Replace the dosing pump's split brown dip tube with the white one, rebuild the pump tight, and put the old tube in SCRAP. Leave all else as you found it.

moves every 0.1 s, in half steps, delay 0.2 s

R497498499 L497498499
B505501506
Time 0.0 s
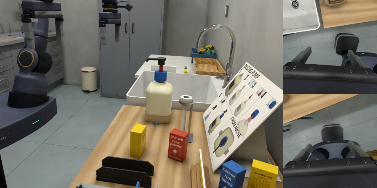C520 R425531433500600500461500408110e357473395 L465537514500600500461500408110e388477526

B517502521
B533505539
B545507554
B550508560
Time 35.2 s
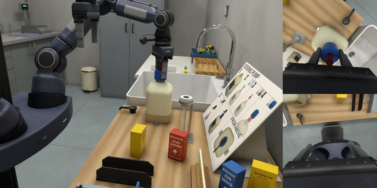C520 R455530446500600500483500402110e397473393 L521568488500600500465500593052e453494522

L498496501502460499500
L497494499502460499500
L497494499500460500500
L497494499500462500500
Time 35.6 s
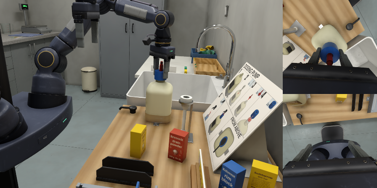C520 R455531446500600500483500402110e397473393 L521568488500600500439500580052e452493521

L496494501500460500500
L496494501500460500500
L498494501502460499500
L498494501502462499500
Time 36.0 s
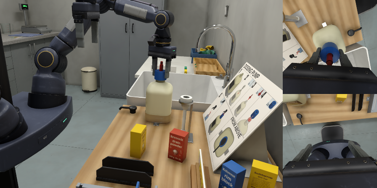C520 R455531446500600500483500402110e397473393 L521568488500600500419500559052e452492520

L498494501500464500500
L498494501500476500500
hold
hold
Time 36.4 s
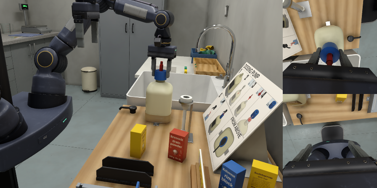C520 R455530446500600500483500402110e397473393 L521568488500600500407500536052e451491518

L498494501500484500500
L498494501500468500500
L496494501500460500500
L496494500500460500500
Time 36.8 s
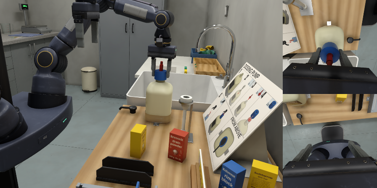C520 R455530446500600500483500402110e397473393 L521568488500600500404500528052e451491518

L496494500500462500500
L497494499500462500500
L497494499500460500500
L497494499500460500500
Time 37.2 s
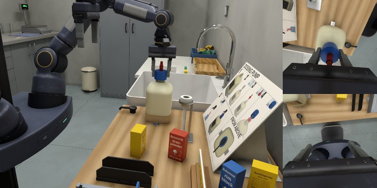C520 R455531446500600500483500402110e397473393 L521568488500600500400500500052e451490517

L496494500500462500500
L496494500500462500500
L496494500500462500500
L496494500500460500500
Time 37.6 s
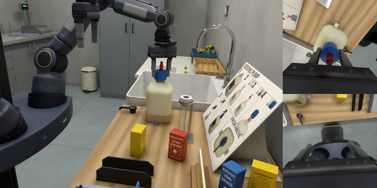C520 R455531446500600500483500402110e397473393 L521568488500600500404500472052e450490515

L496494500500460500500
L496494500500460500500
L496494500500462500500
L496494500500462500500
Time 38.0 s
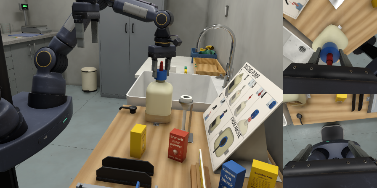C520 R455531446500600500483500402110e397473393 L521568488500600500416500446052e450489514

L496494500500462500500
L496494500500462500500
L496494500500460500500
L496494500500462500500
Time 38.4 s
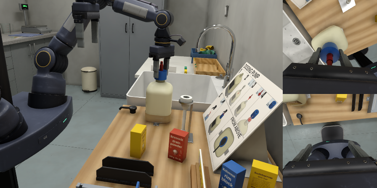C520 R455531446500600500483500402110e397473393 L521568488500600500434500425052e449488513

L496494500500462500500
L496494500500464500500
L496494500500476500500
hold
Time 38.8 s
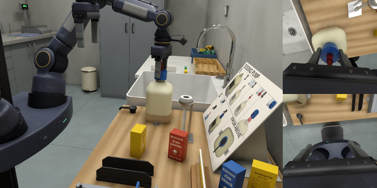C520 R455531446500600500483500402110e397473393 L521568488500600500457500410052e449488511

hold
L496494500500484500500
L496494500502468499500
L496494500502462499500
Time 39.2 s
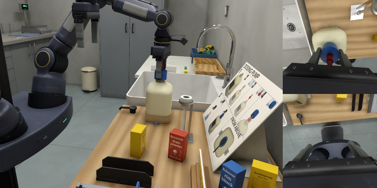C520 R455531446500600500483500402110e397473393 L521568488500600500464500407052e449488511

L496494500500462500500
L496494500500462500500
L496494500502460499500
L496494500500462500500
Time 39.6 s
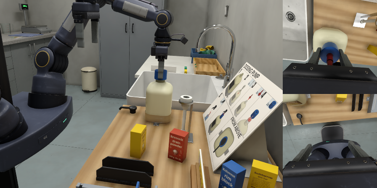C520 R455531446500600500483500402110e397473393 L521567488500600500491500400052e449487509

L496494500500460500500
L496494500500460500500
L496494500500462500500
L496494500500462500500
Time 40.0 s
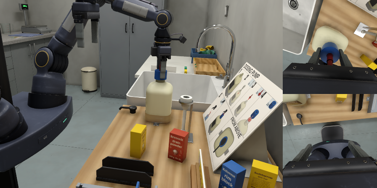C520 R455531446500600500483500402110e397473393 L521567488500600500519500402052e448487508

L496494500500462500500
L496494500500460500500
L496494500500460500500
L496494500500462500500
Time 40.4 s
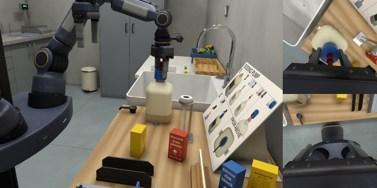C520 R455531446500600500483500402110e397473393 L521567488500600500542500409052e448486506

L496494500500462500500
L496494500500460500500
L496494500500460500500
L496494500500462500500
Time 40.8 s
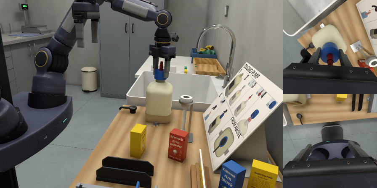C520 R455531446500600500483500402110e397473393 L521567488500600500569500427052e448486505

L496494500500462500500
L496494500500462500500
L496494500500464500500
L496494500500476500500
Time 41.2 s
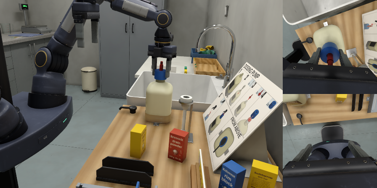C520 R455531446500600500483500402110e397473393 L521567488500600500586500449052e447486503

hold
hold
L496494500500486500500
L496494500500472500500
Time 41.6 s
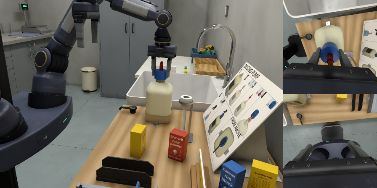C520 R455531446500600500483500402110e397473393 L521567488500600500592500462052e447486502

L496494500500464500500
L496494500500464500500
L496494500500464500500
L497494499500464500500e501500497
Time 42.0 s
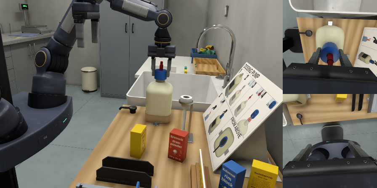C520 R455531446500600500483500402110e397473393 L521567488500600500598500481052e447485501

L497494499500462500500
L497494499500462500500
L497494499500464500500
L497494499500464500500
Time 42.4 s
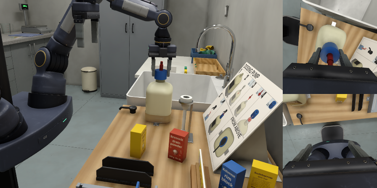C520 R455530446500600500483500402110e397473393 L521567488500600500600500507052e447485500

L497494499500462500500
L497494499500462500500
L497494499500464500500
L497494499500464500500
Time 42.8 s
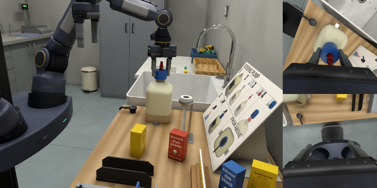C520 R455531446500600500483500402110e397473393 L521567488500600500594500533052e447485498

L497494499500464500500
L497494499500464500500
L497494499500464500500
L497494499500464500500
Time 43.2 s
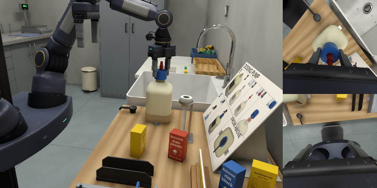C520 R455531446500600500483500402110e397473393 L521567488500600500584500554052e447485496

L497494499500462500500
L497494499500462500500
L497494499500464500500
L497494499500466500500
